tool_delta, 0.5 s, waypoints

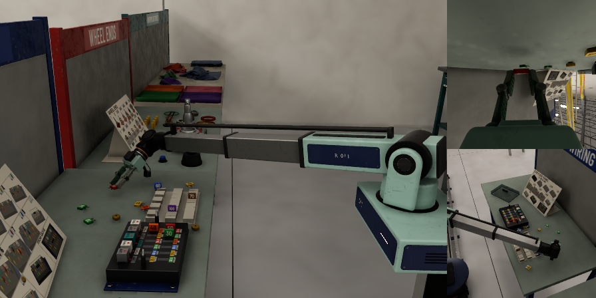R -406 677 1556, -54 57 -62, 75 0 -66, 28. Base. Camera 1578, 1 32 95, 100 -2 0

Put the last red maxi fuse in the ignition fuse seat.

R445573499492505426488
